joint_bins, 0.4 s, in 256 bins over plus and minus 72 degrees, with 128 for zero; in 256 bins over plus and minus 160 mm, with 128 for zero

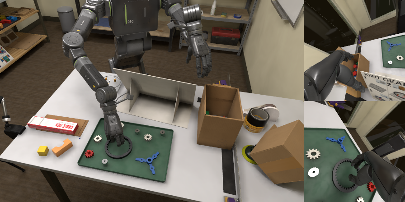R joints 78 34 -102 55 68 -36 39, 668 -288 64, -1 1 -100, 100 -3 -1, 27, tips 15 26 124, 23 68 125, 7 67 125, -10 40 66, -21 39 59. L joints 71 4 -30 76 19 -103 29, 622 84 350, 0 0 -100, -100 0 0, 96, tips 15 12 123, 21 -106 124, 4 -106 125, -13 -107 122, -28 -104 102. Torso joints 306. Base. Camera 1291 -379 871, -69 28 -67, 36 93 2

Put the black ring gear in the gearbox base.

126 126 128 125 127 129 129 72 128 128 128 128 128 128 128 128 128 128 128 128 128 128 128 128 128 128 128 128 128 128 255 128 128 128 128 128 128 128 128 128 128 128 128 128 128 128 128 128 128 128
